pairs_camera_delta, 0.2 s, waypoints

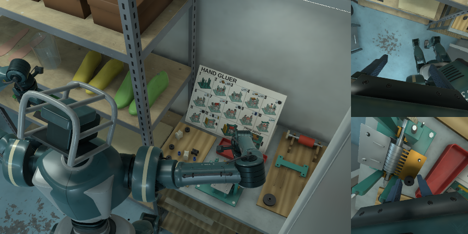R 267 212 1519, 4 63 78, -18 -76 62, 40. L -492 -17 1287, 2 62 78, 88 35 -31, 110. Base. Camera 1421, -2 -62 -79

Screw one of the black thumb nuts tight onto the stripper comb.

R: position x=+0 y=+1 z=+0 rotation rx=-0.5 ry=-9.7 rz=-11.7 | L: position x=+0 y=+0 z=+0 rotation rx=+0.4 ry=-0.3 rz=-0.1 | base forward=+0 left=+0 turn_left=+0.0
